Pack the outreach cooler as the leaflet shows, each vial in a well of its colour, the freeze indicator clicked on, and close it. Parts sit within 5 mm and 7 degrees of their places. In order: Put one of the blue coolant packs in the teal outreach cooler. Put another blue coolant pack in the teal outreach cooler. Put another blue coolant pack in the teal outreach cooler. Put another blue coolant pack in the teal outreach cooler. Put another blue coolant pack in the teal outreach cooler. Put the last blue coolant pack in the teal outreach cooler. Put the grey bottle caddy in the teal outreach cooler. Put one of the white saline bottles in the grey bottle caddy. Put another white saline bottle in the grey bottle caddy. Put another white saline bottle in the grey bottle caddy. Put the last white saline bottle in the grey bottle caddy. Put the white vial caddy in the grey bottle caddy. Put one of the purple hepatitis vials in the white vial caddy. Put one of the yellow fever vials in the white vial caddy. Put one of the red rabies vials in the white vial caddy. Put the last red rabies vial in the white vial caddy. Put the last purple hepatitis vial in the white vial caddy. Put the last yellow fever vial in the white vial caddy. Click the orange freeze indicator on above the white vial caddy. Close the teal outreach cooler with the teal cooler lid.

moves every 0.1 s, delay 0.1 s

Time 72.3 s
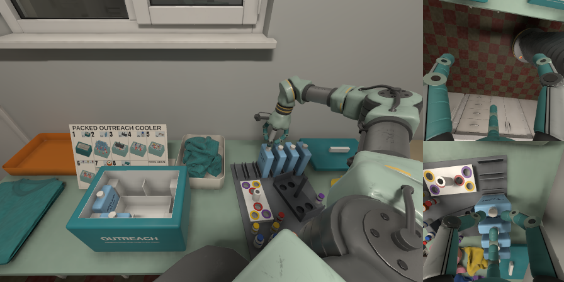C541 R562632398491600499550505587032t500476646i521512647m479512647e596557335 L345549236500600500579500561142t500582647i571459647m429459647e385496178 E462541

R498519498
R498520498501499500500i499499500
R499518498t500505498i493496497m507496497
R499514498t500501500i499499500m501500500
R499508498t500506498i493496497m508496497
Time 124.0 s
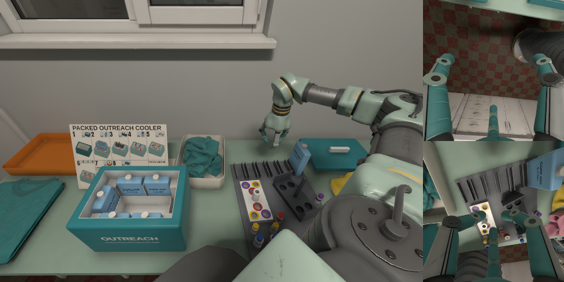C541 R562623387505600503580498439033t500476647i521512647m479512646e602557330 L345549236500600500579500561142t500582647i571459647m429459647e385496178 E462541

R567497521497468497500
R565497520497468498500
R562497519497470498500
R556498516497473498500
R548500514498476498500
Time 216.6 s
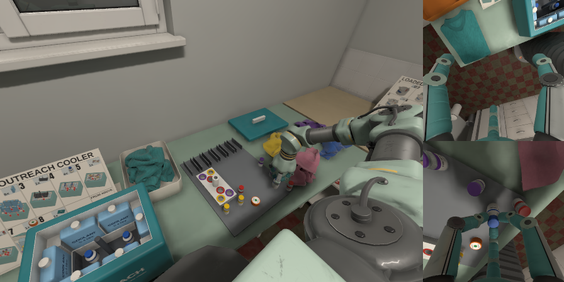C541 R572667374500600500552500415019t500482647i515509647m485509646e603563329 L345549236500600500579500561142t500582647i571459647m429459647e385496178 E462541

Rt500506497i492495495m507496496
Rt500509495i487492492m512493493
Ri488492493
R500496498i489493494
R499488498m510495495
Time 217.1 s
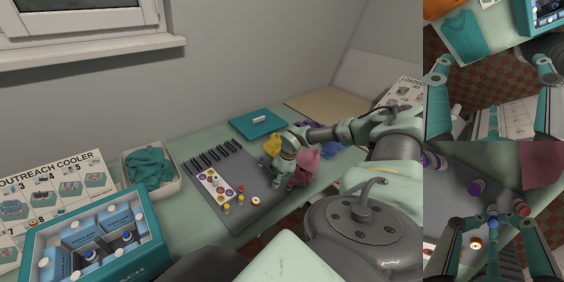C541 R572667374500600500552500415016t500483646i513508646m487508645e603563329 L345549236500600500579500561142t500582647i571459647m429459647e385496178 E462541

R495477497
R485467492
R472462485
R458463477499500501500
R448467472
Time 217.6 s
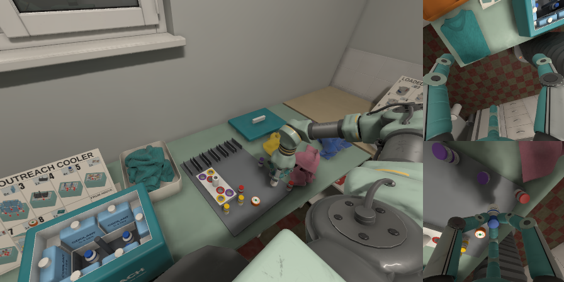C541 R566657371500600500552500415016t500483646i513508646m487508645e605560326 L345549236500600500579500561142t500582647i571459647m429459647e385496178 E462541

R441470469
R439472468499499500500
R438473468499499500500e480503521
R439473468i490492494e475502525
R439473468498500500500e469500529
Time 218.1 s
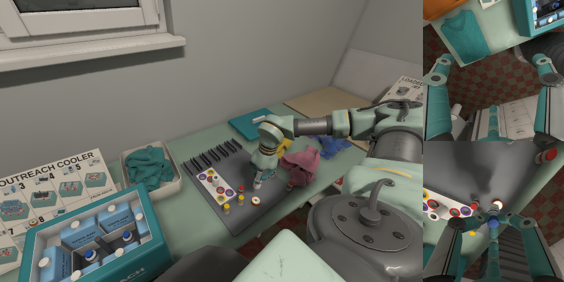C541 R542646359500600499553499415016t500483646i513508646m487508645e602561330 L345549236500600500579500561142t500582647i571459647m429459647e385496178 E462541

R440473468
R440473468
R440473467499499501500
R439473468
R439473468498500501500
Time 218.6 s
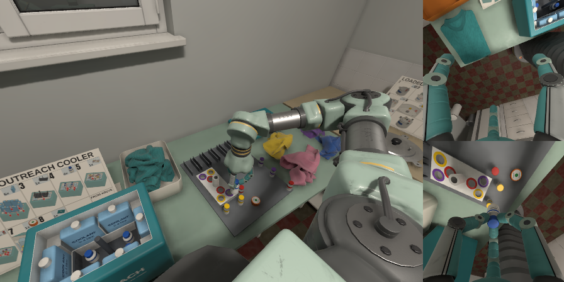C541 R514634345499600497553498415016t500483646i514508646m487508645e584561344 L345549236500600500579500561142t500582647i571459647m429459647e386496178 E462541

R439473468e436495530
R439473467e432494527
R439473467499499501500e430490523
R440473467e428491518
R440473468
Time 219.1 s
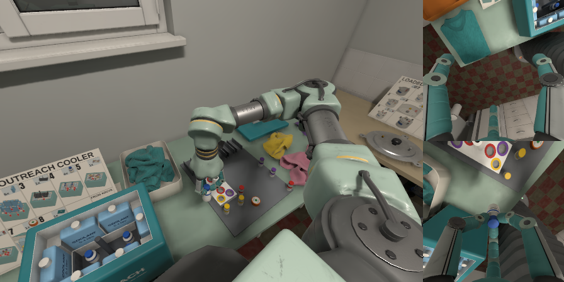C541 R491624334499600496553497415016t500483646i514508646m487508645e563559354 L345549236500600500579500561142t500582647i571459647m429459647e386496178 E462541

R440473468498500500500
R439475468
R439478467498500501500
R438484466
R437489466
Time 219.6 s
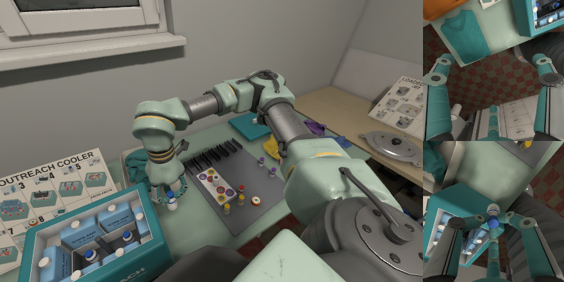C541 R466614321499600494553496416016t500483646i514508646m487508645e532555357 L345549236500600500579500561142t500582647i571459647m429459647e386496178 E462541

R439495467499499501500
R442498469
R451500473
R459500478499500501500
R470499484
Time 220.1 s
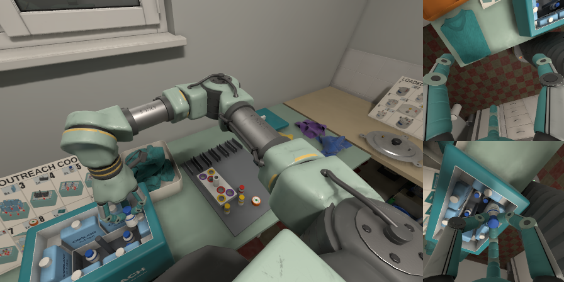C541 R442613308499600493554495416016t500483646i514508646m487508645e504554351 L346549236500600500579500561142t500582647i571459647m429459647e387496178 E462541

R477499487
R476498487
R470496484
R459492478499500501500
R451489473
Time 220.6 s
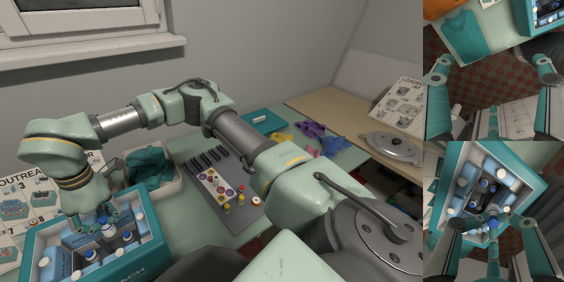C541 R429612302498600492554494416016t500483646i514508646m487508645e491555345 L346549236500600500579500561142t500582647i571459647m429459647e386496177 E462541

R449491472
R455497475
R467512482t500509496i490492494m509495496
R479525488
R490536494
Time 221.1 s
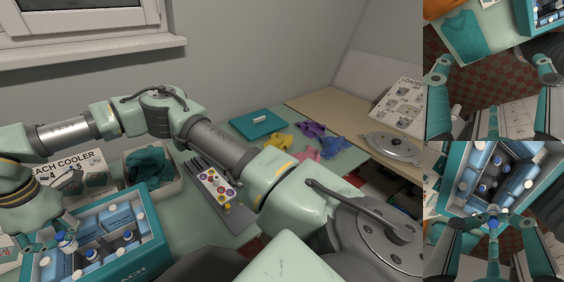C541 R410614293498600491554494416016t500483646i514508646m487508645e473555331 L346549236500600500579500561142t500582647i571459647m429459647e387496178 E462541

R497541498
R500543500
R501544500
R502544499
R502543499
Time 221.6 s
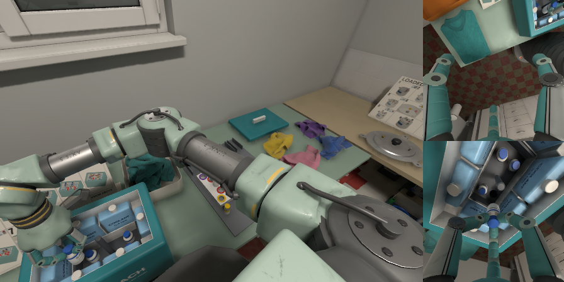C541 R408632292498600491554494416016t500483646i514508646m487508645e472567329 L346549236500600500579500561142t500582647i571459647m429459647e387496178 E462541

R502542499
R502540500
R502533500
R502525500
R502515500
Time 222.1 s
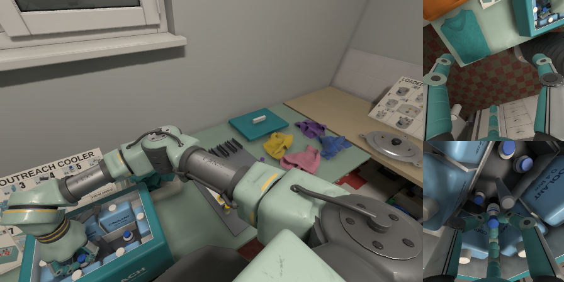C541 R408647292498600491554494416016t500483646i514508646m487508645e472576327 L346549236500600500579500561142t500582647i571459647m429459647e387496178 E462541

R502509500
R502504500
R501502500
hold
R502500500
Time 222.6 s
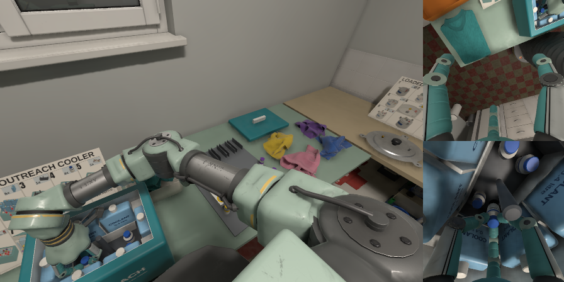C541 R408651292497600491554494416016t500483646i514508646m487508645e473579327 L346549236500600500579500561142t500582647i571459647m429459647e387496178 E462541

hold
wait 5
R503498500
hold
hold
hold
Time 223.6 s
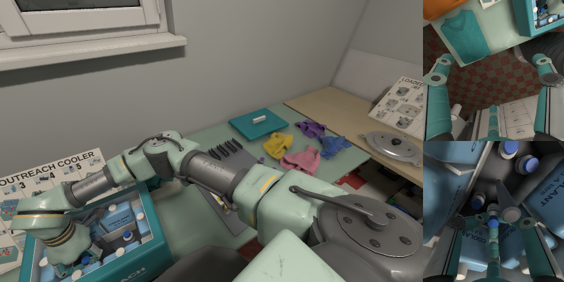C541 R408651292497600491554494416016t500483646i514508646m487508645e473579327 L346549236500600500579500561142t500582647i571459647m429459647e387496178 E462541

hold
R502504499499499500500
R503509499
R503513499
R503512499
R502511499
R501511499
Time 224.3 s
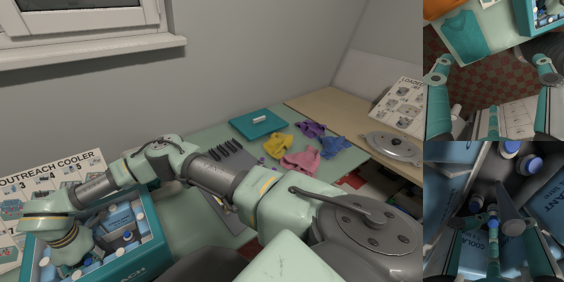C541 R409655292498599490555493417016t500483646i514508646m487508645e473582326 L346549236500600500579500561142t500582647i571459647m429459647e387496178 E462541

R501511499
R501510499
R502506499
hold
R502500500
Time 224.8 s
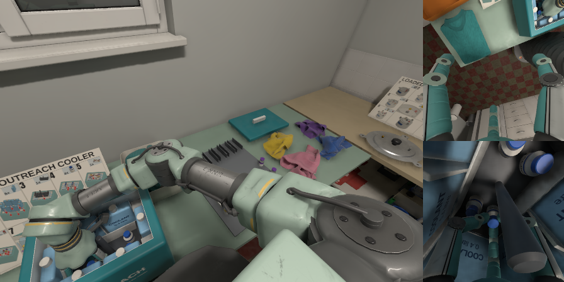C541 R409659292498599490555493417016t500483646i514508646m487508645e473584325 L346549236500600500579500561142t500582647i571459647m429459647e387496178 E462541

hold
hold
Rt500505498i495496497m504497498
Rt500500499i499500500m501500500
Rt500498500i501501500m499501500
Rt500497500i502501500m498501500
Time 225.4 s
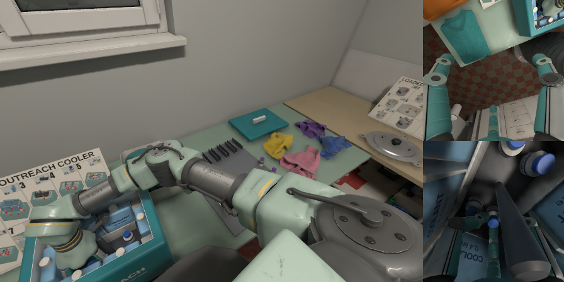C541 R409660292498599490555493417017t500483646i514508646m487508646e473585325 L346549236500600500579500561142t500582647i571459647m429459647e387496178 E462541

Rt500497500i503502500m497502500
Rt500497500m497502500
Ri502501500
Rt500499500
R501497500
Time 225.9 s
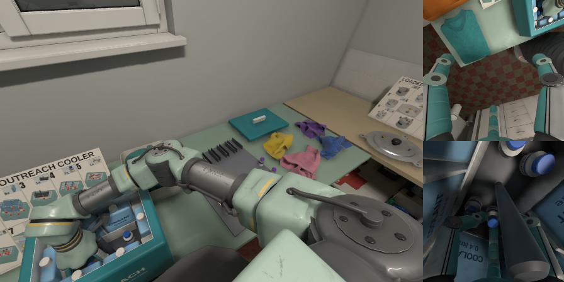C541 R409660292498600490555493417025t500479646i518510646m483510646e473585325 L346549236500600500579500561142t500582647i571459647m429459647e387496178 E462541

R501495500
R501490500
R502484500e500495502
R502478500
R502472500i501500500m499500500
